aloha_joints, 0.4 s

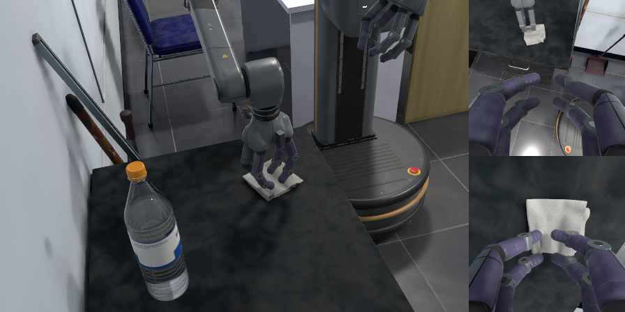R joints -40 116 20 82 -66 72 70, 605 -493 45, 0 0 -100, -36 93 0, 14, tips 22 -17 176, 22 16 176, -22 17 176, -22 -16 176. L joints 98 32 -80 110 -80 66 -88, 446 -173 240, 12 -57 -81, -98 -20 0, 23, tips 22 21 176, 22 -21 176, -22 -21 176, -22 21 176. Torso joints 429. Camera 1479 -692 817, -78 11 -62, 21 97 -10
[1.710, 0.554, -1.388, 1.928, -1.391, 1.149, -1.536, 0.15, 0.022, 0.021, 0.176, 0.022, -0.021, 0.176, -0.022, -0.021, 0.176, -0.022, 0.021, 0.176, -0.694, 2.033, 0.354, 1.430, -1.144, 1.256, 1.230, 0.09, 0.022, -0.017, 0.176, 0.022, 0.016, 0.176, -0.022, 0.017, 0.176, -0.022, -0.016, 0.176, 0.429]

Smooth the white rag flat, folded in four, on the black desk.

[1.709, 0.555, -1.388, 1.928, -1.391, 1.148, -1.536, 0.15, 0.022, 0.021, 0.176, 0.022, -0.021, 0.176, -0.022, -0.021, 0.176, -0.022, 0.021, 0.176, -0.743, 2.026, 0.371, 1.427, -1.155, 1.224, 1.231, 0.09, 0.022, -0.017, 0.176, 0.022, 0.017, 0.176, -0.022, 0.017, 0.176, -0.022, -0.017, 0.176, 0.429]
